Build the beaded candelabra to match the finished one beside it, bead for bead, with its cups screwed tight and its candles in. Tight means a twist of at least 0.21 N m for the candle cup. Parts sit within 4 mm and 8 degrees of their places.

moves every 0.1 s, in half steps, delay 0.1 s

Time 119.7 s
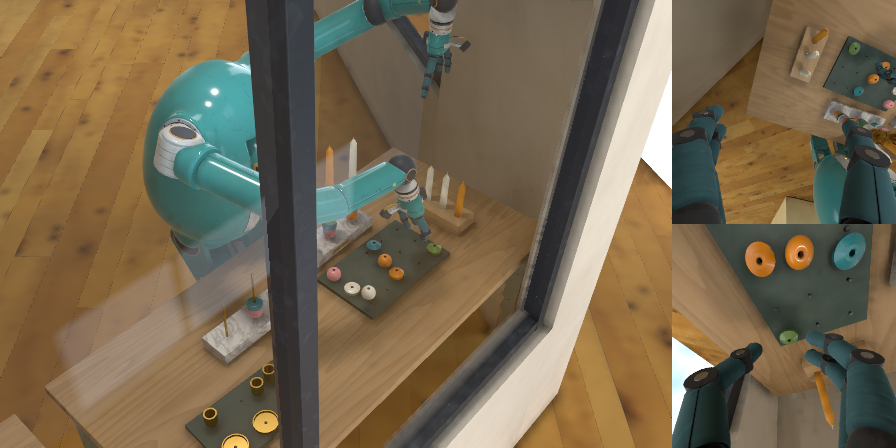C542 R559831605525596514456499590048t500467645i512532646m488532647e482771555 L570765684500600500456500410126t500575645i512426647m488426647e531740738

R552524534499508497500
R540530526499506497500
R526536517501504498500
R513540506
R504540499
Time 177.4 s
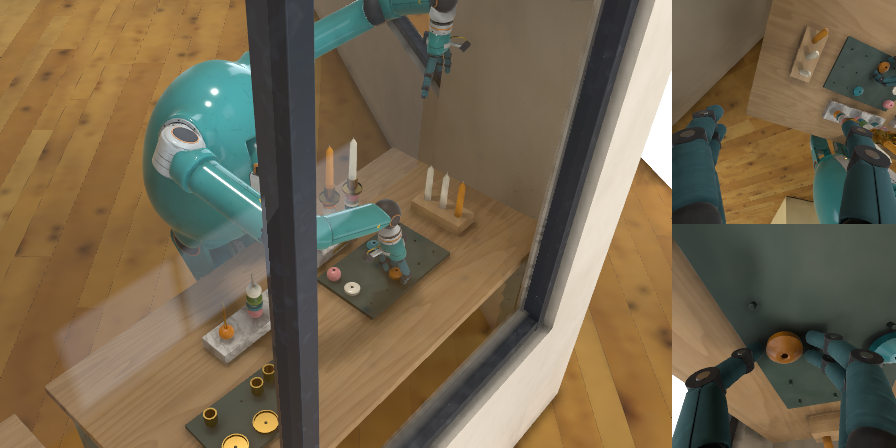C542 R544855589517598512447499585044t500470646i512531647m488530647e473779544 L570765684500600500456500410126t500575645i512426647m488426647e531740738

Rt500506500i500495500m500495500
Rt500506500i500495500m500495500
Rt500506500i500495500m500495500
Rt500501500i500494500m500499500
Rt500500499
Rt500505498i500498499m500497499
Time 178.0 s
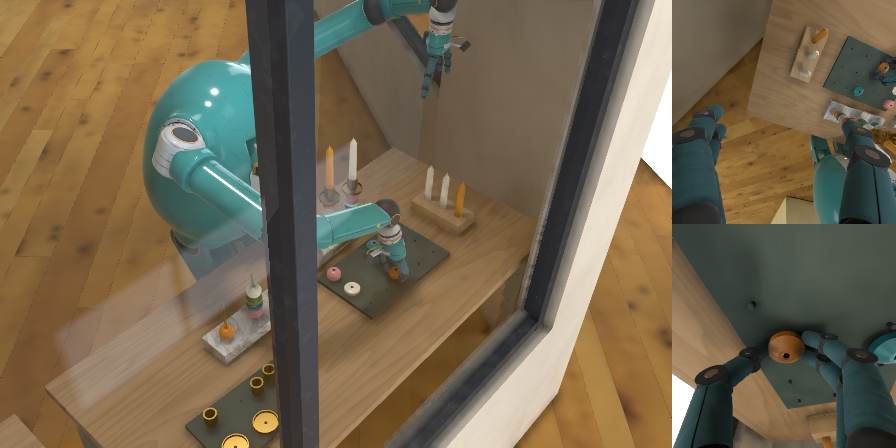C542 R544855589517598511447500585034t500475646i512527647m488526647e473779544 L570765684500600500456500410126t500575645i512426647m488426647e531740738

Rt500509497i500496498m500494498
Rt500512497i500494498m500492498
Ri500493498
hold
R500498500m500492498
R500494500
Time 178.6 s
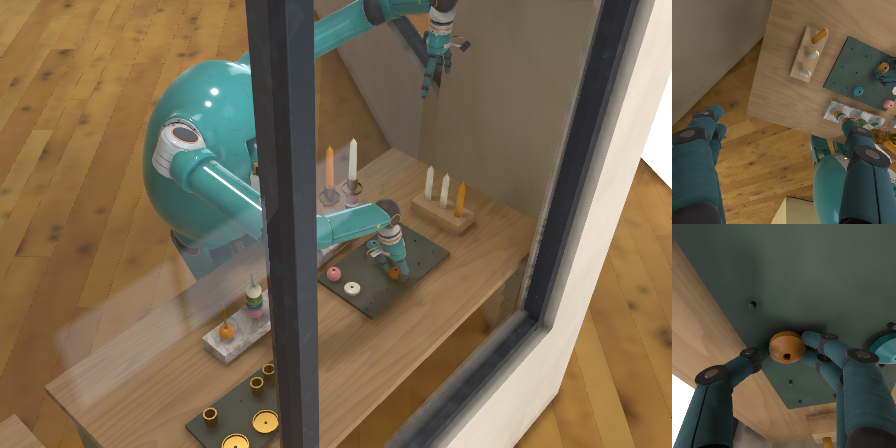C542 R544855589517598511447500585032t500477646i512527646m488525647e473779544 L570765684500600500456500410126t500575645i512426647m488426647e531740738

R500484500
R502474501
R499466502
R499460502
R495458496500498500500
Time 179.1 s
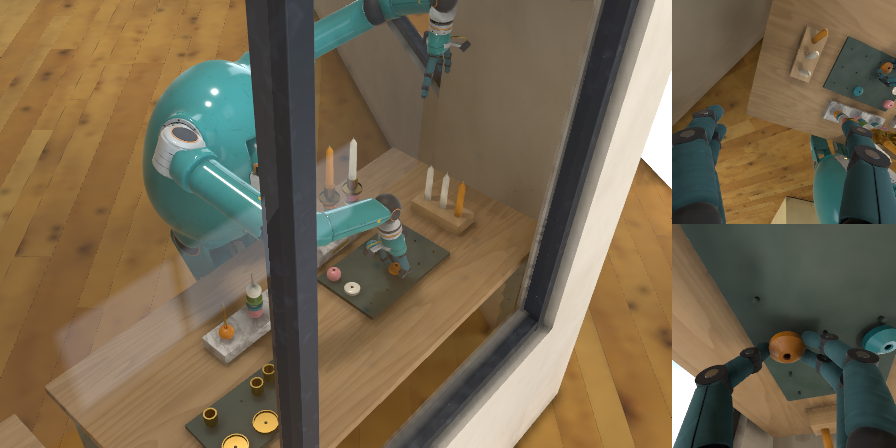C542 R544850589518598511447500585032t500477646i512527646m488525647e473776543 L570765684500600500456500410126t500575645i512426647m488426647e531740738

R486458491500496500500
R473458485500494500500e480468472
R462456481500490500500
R453456476502488501500
R444460471501486503500
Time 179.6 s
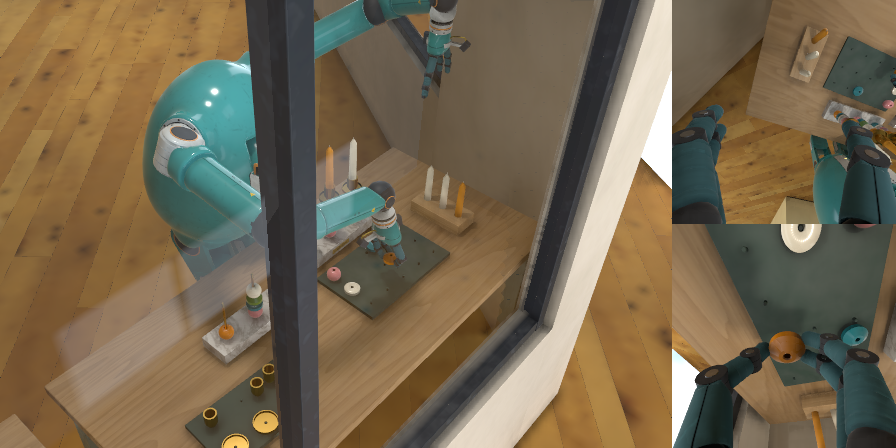C542 R538838586518598511443501582032t500477646i512527646m488525647e468768536 L570765684500600500456500410126t500575645i512426647m488426647e531740738

R441460468499486502500
R441456468500484500500
R441456468500484500500
R439458467499486502500
R441460469501486503500
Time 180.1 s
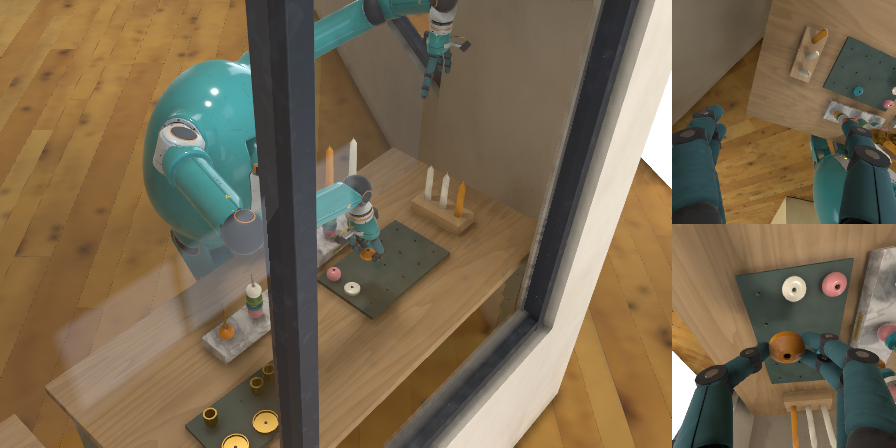C542 R522826578516598514432501573032t500477646i512527646m488525647e454761525 L570765684500600500456500410126t500575645i512426647m488426647e531740738

R441462469502484501500
R439464469500484500500
R436468470499486502500e436468478
R433474473499488502500
R429480472500488500500
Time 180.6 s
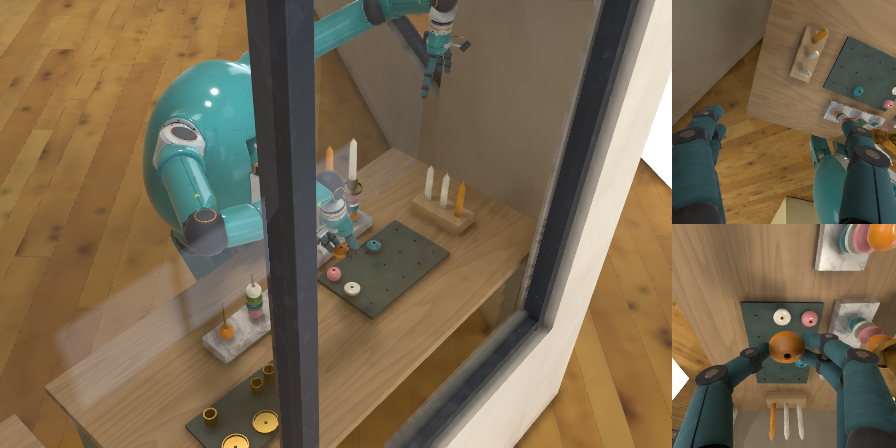C542 R505816569514598516422501563032t500477646i512527646m488525647e437754517 L570765684500600500456500410126t500575645i512426647m488426647e531740738

R427486473502488501500
R427486473501486503500
R427486473499486502500
R427484471499488502500
R429482472500488500500
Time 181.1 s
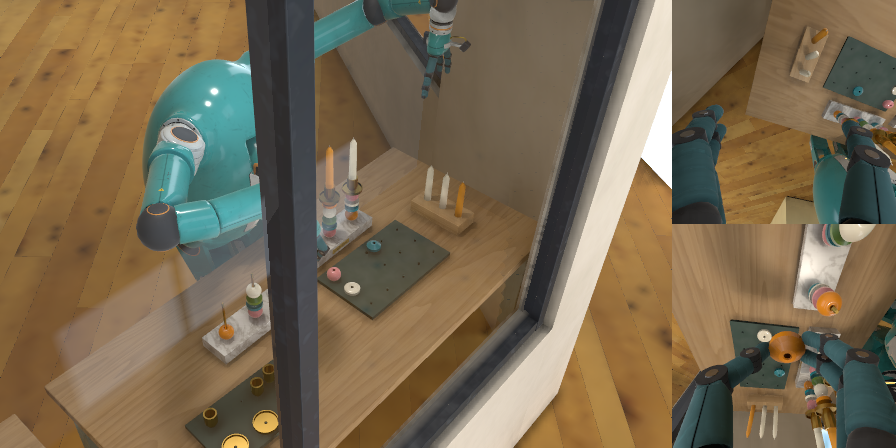C542 R485812562511598518415500553031t500478646i512527646m488525647e414748514 L570765684500600500456500410126t500575645i512426647m488426647e531740738

R429484472500488500500
R429484472500488500500
R427484471499488502500
R431488474501488503500
R438494477502490501500
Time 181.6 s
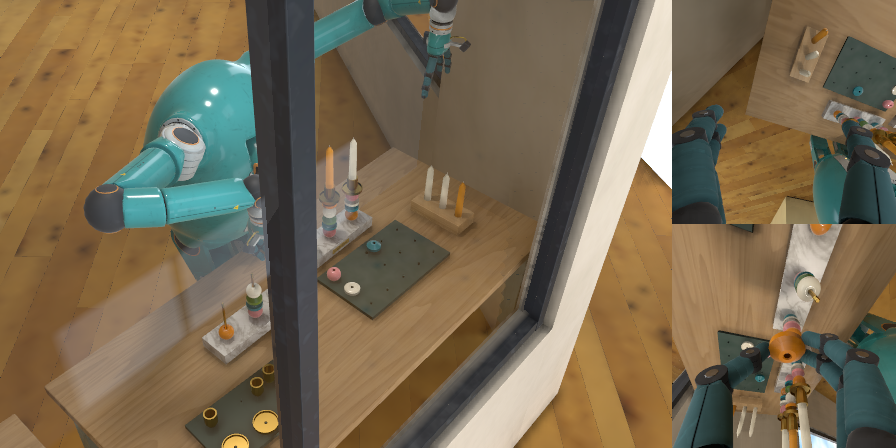C542 R465807554510598518410501543031t500478646i512527646m488525647e390739518 L570765684500600500456500410126t500575645i512426647m488426647e531740738

R453502482500492500500
R470508490499494502500
R485510495
R495510496
R498508499
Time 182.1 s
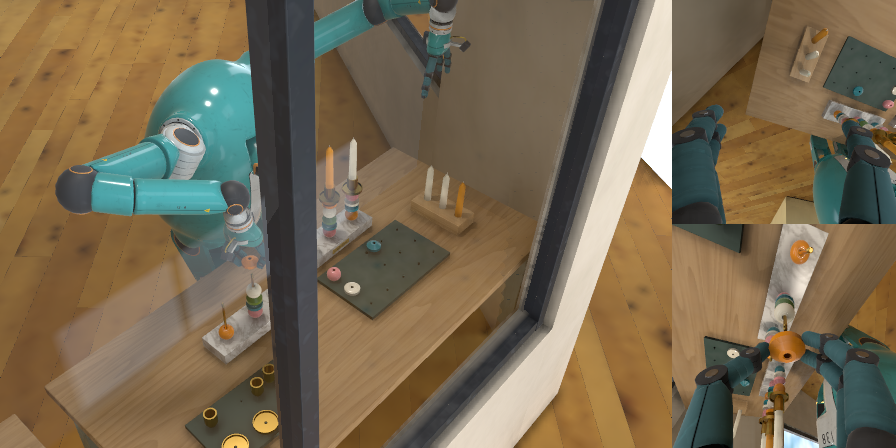C542 R454808550508598520407500537031t500478646i512527646m488525647e378734525 L570765684500600500456500410126t500575645i512426647m488426647e531740738

R500504500
hold
hold
hold
R502506501
R504512501
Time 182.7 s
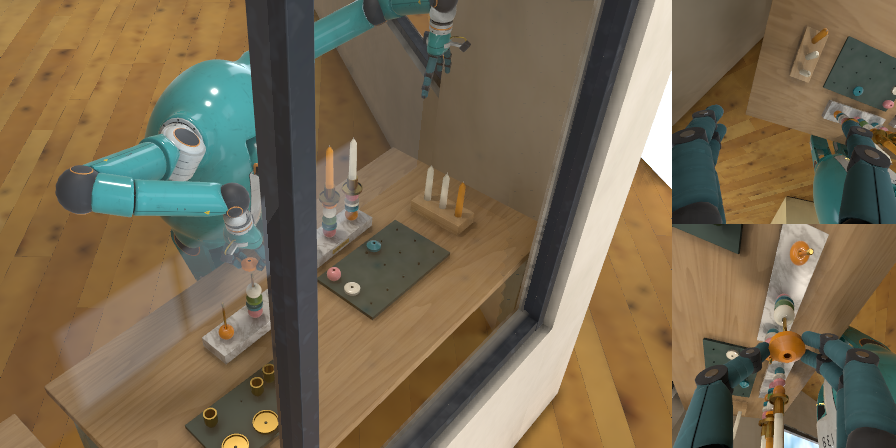C542 R454809550508598519407500537031t500478646i512527646m488525647e378734525 L570765684500600500456500410126t500575645i512426647m488426647e531740738

R504518501
R502518501
R502512501
hold
hold
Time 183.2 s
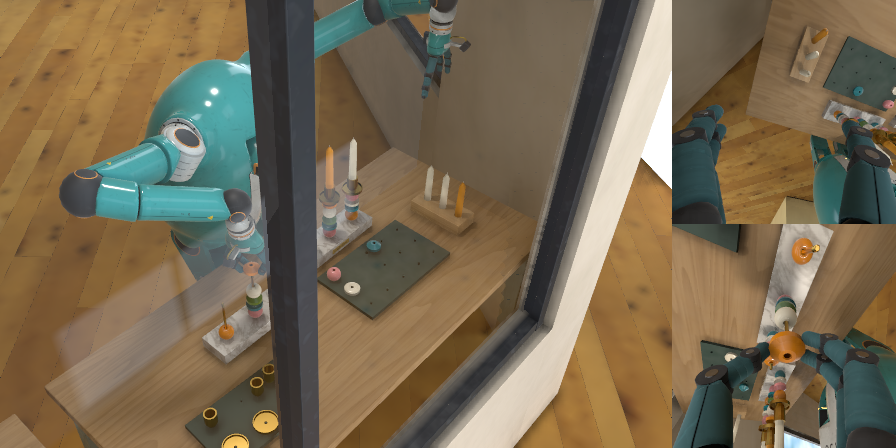C542 R454813550508598520407500537031t500478646i512527646m488525647e380735523 L570765684500600500456500410126t500575645i512426647m488426647e531740738

hold
R500502500
R500506500
R500510500
R500510500
R500510500
R500512500
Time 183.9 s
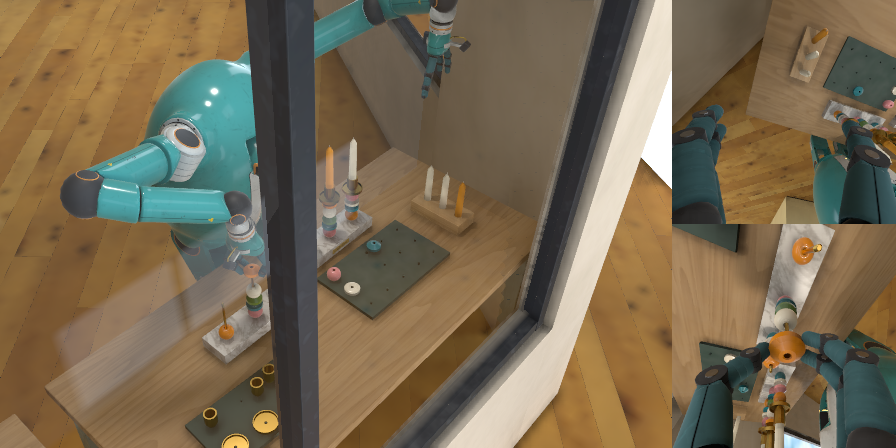C542 R454815550508598519407500537031t500478646i512527646m488525647e380736523 L570765684500600500456500410126t500575645i512426647m488426647e531740738

R500512500
R501510498
R500510500
R500510500
R501510498
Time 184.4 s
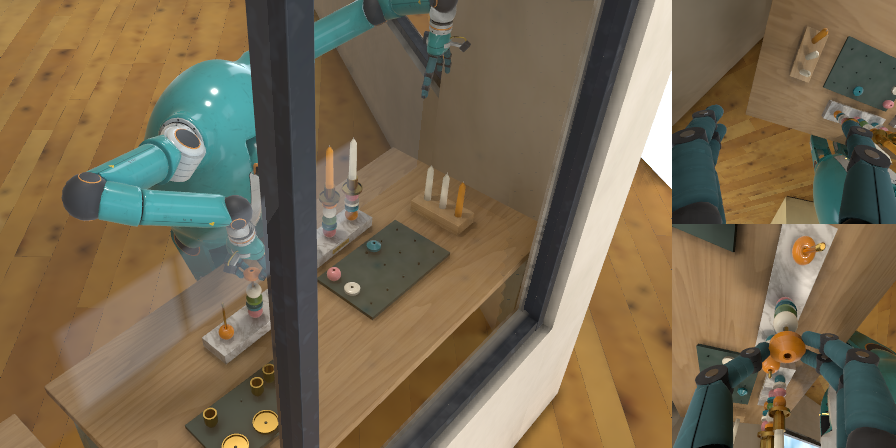C542 R454818550508598520407500537031t500478646i512527646m488525647e381736522 L570765684500600500456500410126t500575645i512426647m488426647e531740738

R501510498
R500510500
R500512500
R501512498
R501512498
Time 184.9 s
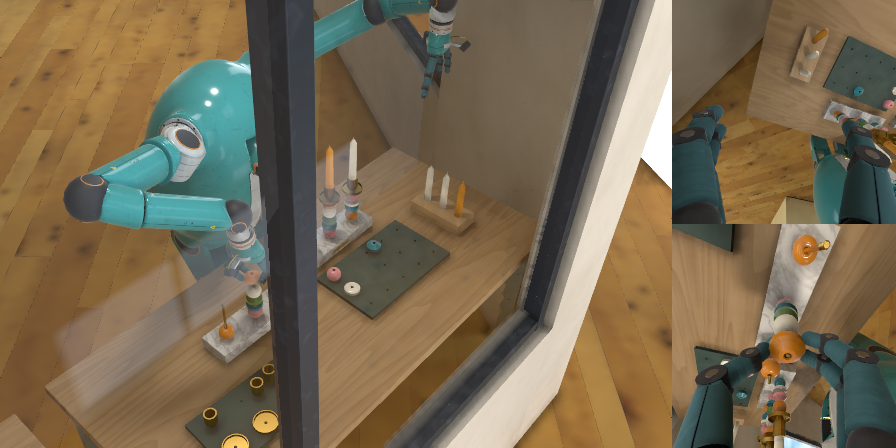C542 R454820550508598519407500537031t500478646i512527646m488525647e382737522 L570765684500600500456500410126t500575645i512426647m488426647e531740738

R500510500
R501510498
R501508498
hold
hold
